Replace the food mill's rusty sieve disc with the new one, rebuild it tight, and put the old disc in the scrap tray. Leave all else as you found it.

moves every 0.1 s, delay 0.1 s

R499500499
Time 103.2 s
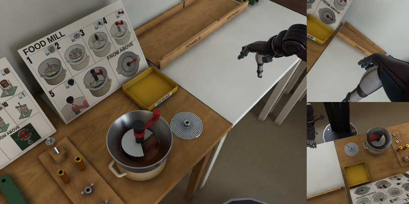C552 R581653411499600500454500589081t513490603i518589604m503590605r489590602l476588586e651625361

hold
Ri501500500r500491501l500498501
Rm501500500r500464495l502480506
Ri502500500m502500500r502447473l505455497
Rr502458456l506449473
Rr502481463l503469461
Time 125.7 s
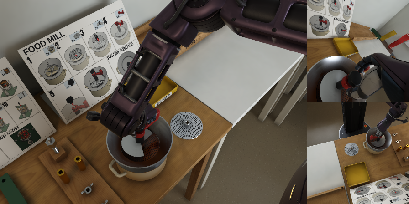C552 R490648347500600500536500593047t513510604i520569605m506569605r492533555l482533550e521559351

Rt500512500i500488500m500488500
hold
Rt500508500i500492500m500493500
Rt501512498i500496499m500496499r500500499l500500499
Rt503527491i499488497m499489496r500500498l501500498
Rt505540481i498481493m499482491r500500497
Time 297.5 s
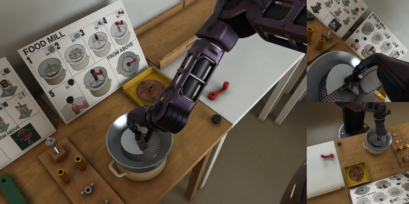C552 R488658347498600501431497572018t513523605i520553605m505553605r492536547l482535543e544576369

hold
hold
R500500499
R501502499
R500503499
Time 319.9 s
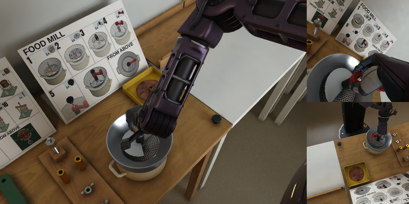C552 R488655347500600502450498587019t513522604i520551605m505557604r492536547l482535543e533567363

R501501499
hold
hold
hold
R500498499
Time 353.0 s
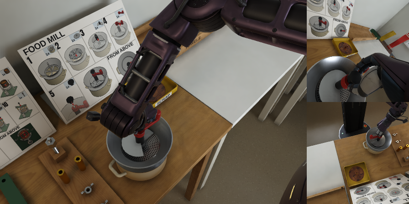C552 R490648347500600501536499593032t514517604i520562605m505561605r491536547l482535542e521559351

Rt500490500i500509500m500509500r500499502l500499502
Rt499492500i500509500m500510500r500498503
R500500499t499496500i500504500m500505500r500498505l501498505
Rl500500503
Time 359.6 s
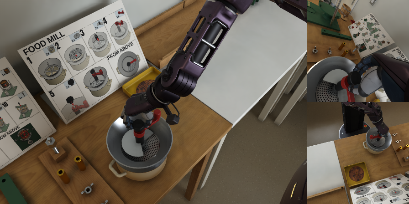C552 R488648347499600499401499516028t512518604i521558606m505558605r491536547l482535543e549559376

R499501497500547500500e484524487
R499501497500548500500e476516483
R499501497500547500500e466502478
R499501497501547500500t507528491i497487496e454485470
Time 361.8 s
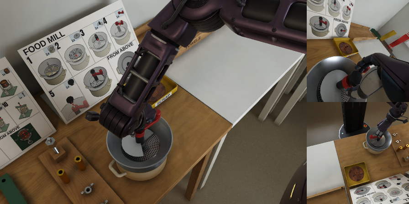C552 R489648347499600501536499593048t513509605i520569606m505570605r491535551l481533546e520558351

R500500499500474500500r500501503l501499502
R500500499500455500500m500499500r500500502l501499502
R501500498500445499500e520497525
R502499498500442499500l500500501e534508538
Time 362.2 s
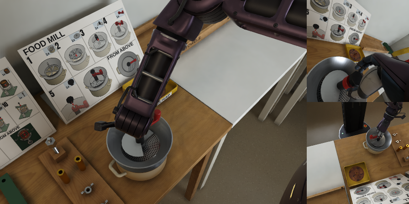C552 R489648347500600501486499599047t513509605i520569606m505569605r491534554l482532549e524556355

R501499499499443500500i500499500r500500501e540510540
R500500500499443501500l500501501e545508539
R500500499499443501500e550513536
R501500498500443501500e554515533
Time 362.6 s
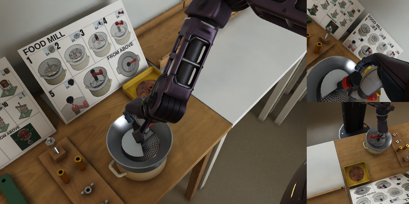C552 R488648347500600499420501560047t513509605i520568606m505569605r492534555l482533550e540560371

R500499499500443501500e547510525
R500499499500443501500
R499500499499443501500
R498499499499444500500
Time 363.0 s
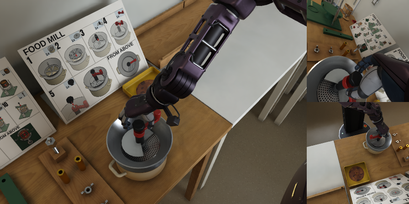C552 R488649346500600500401500486047t513509605i520568606m505569605r492534555l482533550e551558377

R497498499499449501500
R498498500499453500500e475486486
R500499500500453500500e483501490
R502500500501449499500
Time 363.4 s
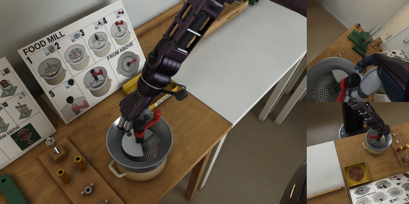C552 R487648345499600499432499427047t513509605i520568606m505569605r492534555l482533550e542552372

R501500499500444499500
R500499498500443499500
R500500498500443499500e490543487
R500500498501443500500
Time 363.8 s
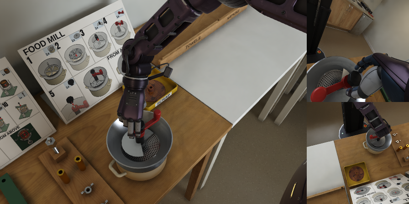C552 R488648345500600499493499400047t513509605i520568606m505569605r492534555l482533550e535557367

R502501504502458499500
R500499499500477499500
hold
Rt500501500i500499500m500499500
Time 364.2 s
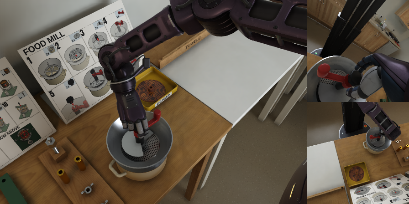C552 R489648345502600500541499409047t513509605i520568606m505569605r492534555l482533550e530568361

Rt500505500i500495500m500495500
hold
Rt500505500i500495500m500495500
Rt500504500i500494500m500495500
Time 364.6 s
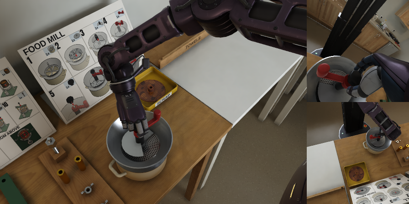C552 R488648345502600500541499409038t513513605i520564606m505564605r492534555l482533550e530568360

Rt500504500i500494500m500495500
Rt500504500i500494500m500495500
Rt499500500i500499500m500495500
Rt500502499i499497499m500499499
Rt501513497i499492498m500495498r500500499l500500499
Rt502523494i498488497m500491496r500500497l501500498
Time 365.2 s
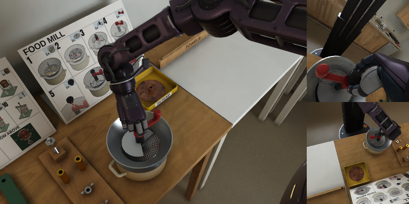C552 R488648345502600500541499409031t513516605i520560606m505559605r492534555l482533550e530568360

Rt501520495
Ri499488497l501500498
Rr500500498l500500498
Rr500500498
Ri498488497r500500498l500500498
hold
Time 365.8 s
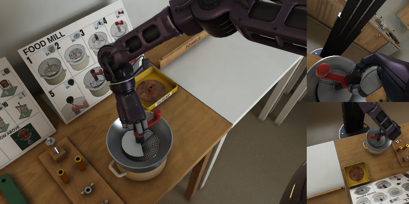C552 R488648345502600500541499409029t513518604i520559606m505558605r492534550l482533545e530568360

Rr500500498l501501498
R500499498500504501500
R500499498501520501500
R500500499500536500500t502519495r500501498l500501499
R500500499500545500500
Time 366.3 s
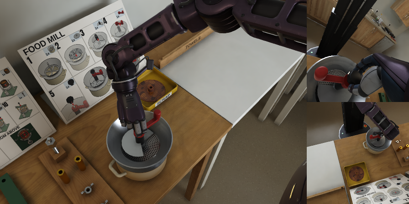C552 R488648345501600501525500403029t512518604i520559606m505558605r492534549l483534544e532567363

R500500498500548500500
R500499498500548500500t503522494i498487497m499490497r500501499l500500499e533490523
R500499498500548501500t503524493i498486496m499489496
R500500498500547501500t504527492i498485496m500488496
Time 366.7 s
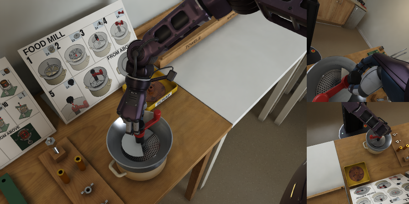C552 R488648346501600500461500408028t512517604i520559606m505557605r492535547l482535543e544563372

R500500497500545501500t504528491m500489496
R500500497500534500500
R500500497500522500500t505528491
R499500497500514500500
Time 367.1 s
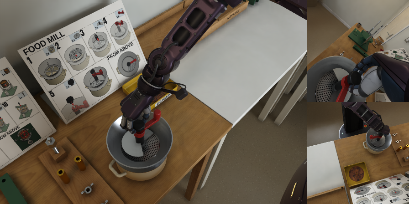C552 R487648346500600499418500443028t511517604i520558605m505557605r492536547l482535543e546553374

R500500497500513500500
R499499497500513501500e498496499
R499500497500513500500
R500500497501515500500t507528491e500501500
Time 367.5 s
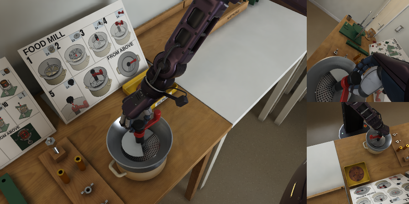C552 R487648346500600499409499458028t511517604i520558605m505557605r492536547l482535543e545551374

R499500497501525500500e503503502
R498499497500537500500e508512505
R499500497500545500500e512525506
R499500496500547500500e515541505
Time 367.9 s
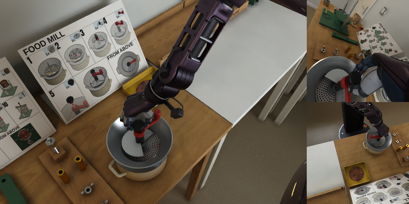C552 R488648347499600499400499504028t512517604i520557606m505556605r492536547l482535543e547555375

R499500496500548500500e512545501
R499499497500548500500
R499500496500548500500t507529491m500490496e484526486
R499500496501547500500e472512481
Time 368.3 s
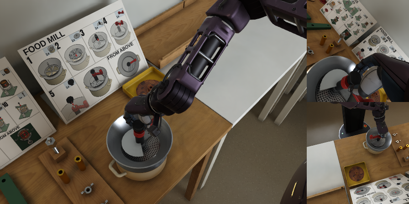C552 R488648348499600499423500564028t512517604i520558606m505557605r492536547l482535543e548570373

R499501495500547500500e458492475
R498501496500547500500e448475467
R498500497501548500500e449472462
R497500497501548500500e458479462
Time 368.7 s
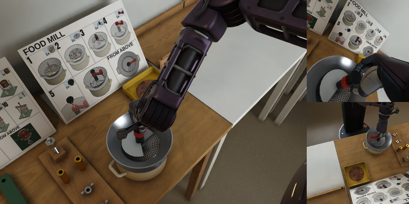C552 R490648347499600500477500597028t512518604i520559606m505557605r492536547l482535543e531563362

R497500497500548500500e467485466
R497500497500545500500e475493471
R496500497500530500500
hold
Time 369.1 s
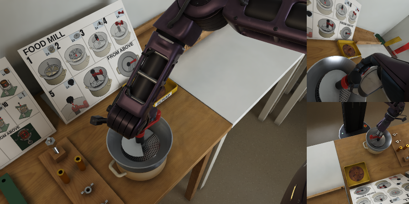C552 R490648347500600502534499594028t513518604i520559606m505558605r492536547l482535543e521559352

Rt506527491i498484495
R497500498
hold
Rt503514497i498492498m500494498
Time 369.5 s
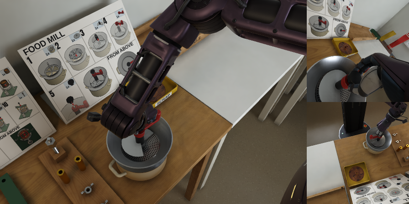C552 R490648347500600501536499593028t513518604i521559606m505558605r492536547l482535543e521560351

Rt499500500i499500500m500499500
Rt500498500i500502500m500502500
Rt500496500i500504500m500504500
Rt501491499i500510499m500510499r500500501l500500501
Rm501511499r500497503l500499502
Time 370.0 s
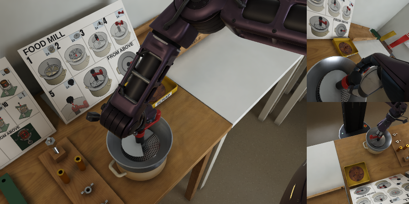C552 R489648347500600501536499593039t512513604i520565606m504563605r492536547l482535543e521560351

Rt500496500i500505500m501507500r500498505l500498505
Ri500501500m501501500r500499503l500499503
R500500499500489500500t500501500i500499500r500500502e500492500
R500500499500468500500t500501500r500500502l500500501
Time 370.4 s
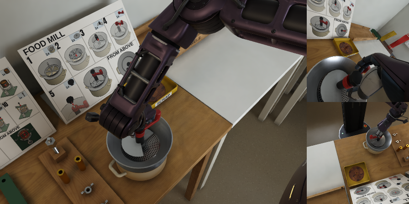C552 R489649347500600501535499594049t513509604i520570605m505570605r492534551l482533547e521560351

R501500499500450500500t500501500e511487515
R502500498499444499500r500500502l500500501e524500530
R501500498499443500500r500500503l501500503e537510540
R500499499499443501500e541511539
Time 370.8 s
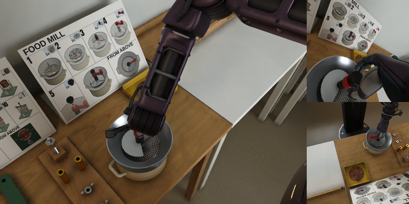C552 R489649347500600500462500592047t513510604i520569605m506569605r492533554l482533548e529558361

R500498499500443501500e546507538
R501500498500442500500e551513535
R500500499500442500500e555515532
R500499500500442501500
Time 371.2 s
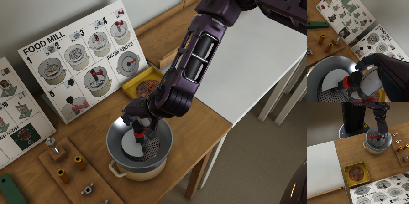C552 R488649346501600500412501547047t513510604i520569605m506569605r492534556l482533550e542560371

R500499501499443501500
R499499499499443501500
R498499499499446501500
R498498499499451501500
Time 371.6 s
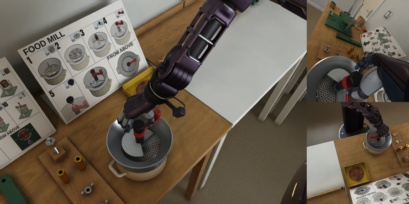C552 R488649346500600500407500463047t513510604i520569605m506569605r492534556l482533550e548554375

R499498500500455500500e479490488
R500498500500453500500e483504491
R502500499500447499500
R501500499500444499500
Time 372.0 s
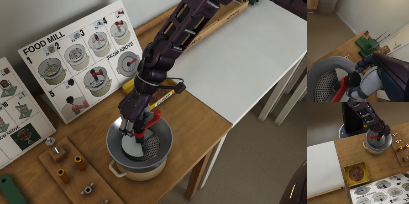C552 R487648346499600499442499419047t513510604i520569605m506569605r492534556l482533550e542553372

R499500498500443499500
R499500498501443499500e488543485
R500500498501445500500
R502500502501461500500
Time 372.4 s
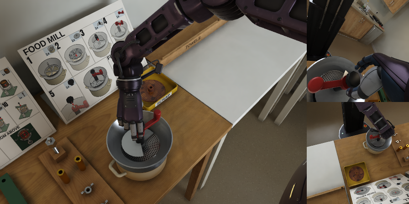C552 R488649345501600500525500403047t513510604i520569605m506569605r492534556l482533550e533567364

R501499499500481499500
hold
Rt500504500i500496500m500497500
Rt500505500i500495500m500496500
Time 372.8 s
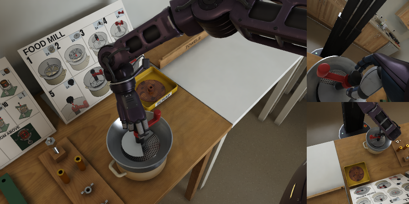C552 R488648345502600500541499409047t513510604i520569605m506569605r492534556l482533550e530568361

Rt500505500i500495500m500495500
Rt500504500i500495500m500496500
Rt500504500i500495500m500496500
R500499498i500495500m500496500
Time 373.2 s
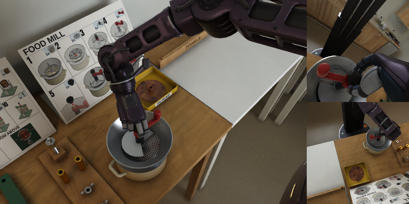C552 R488649345502600500540499409034t513516604i520562605m506563605r492534556l482533550e530568360

Rt500504500i500495500m500496500
Rt500499500i499500500m500496500
Rm500498500
Rt500509499i499494499m500497499r500500499l500500499
Rt501520496i499489498m499493498r500500497l500500498
Rt501520495i499489497m499492497
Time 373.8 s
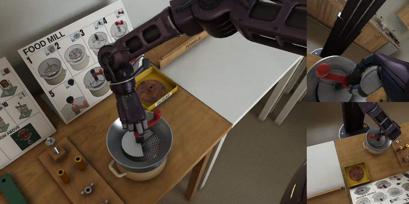C552 R488648345502600500540499409030t513517605i520560606m506559605r492534555l482533550e530568360

Rt502520495i499488497m500490497r500500497l500500498
Rm500490497l501500498
Rt502520495i499487497r500500498
Rt502521494r500500498l500500498
hold
Rr500500498l500500498
R500500499500507500500
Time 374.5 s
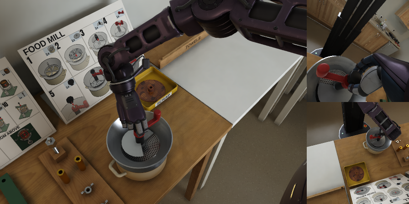C552 R488648345502600500540499409028t513518605i521559605m505559605r492533550l482533545e530568360

R500500499500523501500e518498517
R500500499501539501500r499501498l500501499
R501500499500546500500t502523493i497486496m500489496
R501500499500548500500t503526492i497485496m500488496l500501499
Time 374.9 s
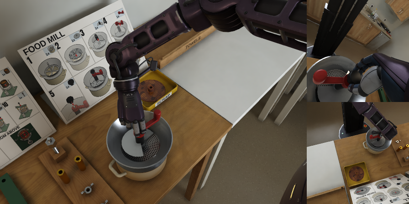C552 R488648345501600500514500401028t513518604i521559605m505558605r492534549l482533544e536567366

R500500498500548500500t504527491i497484495m500488495r500501499l500501499
R500499498500548500500
R500499498500547501500r500501499
R500500497500543501500
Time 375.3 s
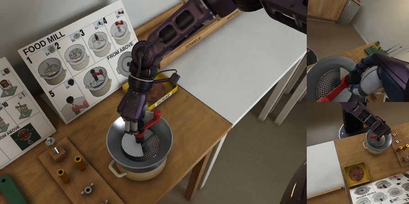C552 R488648346501600500444500417028t512518605i520558605m506558605r492535547l482535543e548559375

R500499497500530500500
R500499497500519500500
R500499497500513500500
R500499497500512500500t506528490i498486496m499489496r500501500
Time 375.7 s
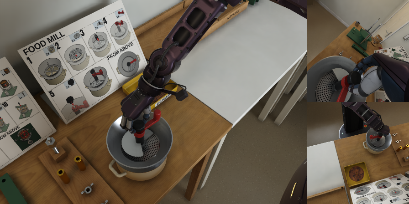C552 R487648346500600499418500443028t511517605i520558605m506558605r492535547l482535543e546553374

R499499497500512501500
R500499497500511500500e500498500
R500499497501511500500
R500499497501520500500e503504502
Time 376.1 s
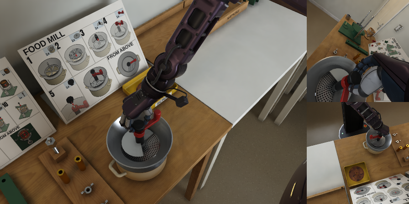C552 R488648347500600499408499460028t512518604i520558605m505558605r492536547l482535543e545551374

R499499496500533500500e505509504
R499499496500543500500e510522505
R499499497500547500500e515535506
R499499497500547500500e514546502
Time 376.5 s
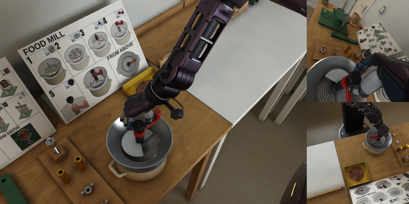C552 R488648347499600499400499498028t512517604i520558605m505557605r492536547l482535543e547555375

R499500497500547500500
R499500497500548500500
R498500496500548500500e474516482
R498500496500548500500e461497477
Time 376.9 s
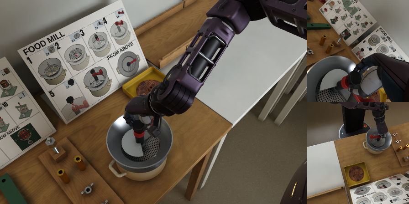C552 R489649348499600499425500566028t512518604i520558605m505558605r492536547l482535543e546571372

R498500496501547499500e450478470
R498499497501547499500e448472464
R498499497501548500500e454475462
R498499497500548500500t507528491i497485495e464482465
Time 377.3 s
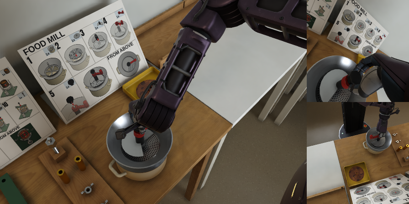C552 R489649347500600500479500598028t512518604i520558605m505558605r492536547l482535543e528562360

R498500498500548500500e472488468
R497499498500537500500
R497499497500519500500e491498488
hold
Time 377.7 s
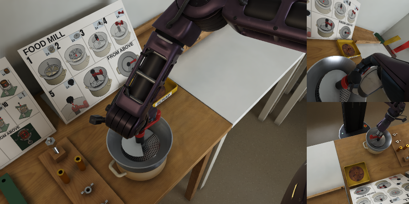C552 R490649347500600501534499594028t514518604i519559605m505558605r492536547l482535543e521560351

hold
hold
Rt502520495i499489498m500492498
R497500498500500501500t500506499i500497499m500498499
Rt500499500i500501500m500501500
